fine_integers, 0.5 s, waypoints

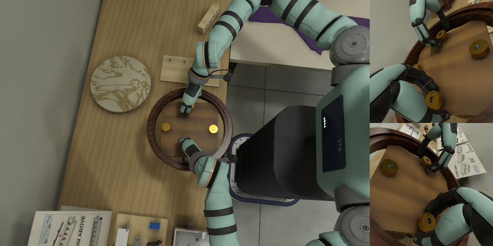R 481 -95 988, 0 -1 -100, 44 90 -1, 36, tips 13 15 105, 20 63 105, 5 63 105. L 465 61 988, -1 1 -100, -69 72 1, 36, tips 13 -15 105, 20 -63 105, 5 -63 105. Base. Camera 484 191 1841, 1 -25 -97, -99 -11 2
48136,-9509,98839,7158,30538,-152,3592,1257,1479,10452,2032,6337,10522,517,6326,10532,46469,6140,98768,11684,-29143,-165,3580,1314,-1485,10453,2029,-6321,10491,522,-6328,10479,0,0,0

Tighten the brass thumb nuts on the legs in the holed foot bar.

48209,-9345,98849,-8866,30112,20,3600,1241,1445,10452,2035,6257,10520,520,6365,10527,46528,6112,98834,24570,-19541,-16,3612,1349,-1419,10456,2029,-6351,10488,520,-6282,10477,1,5,0
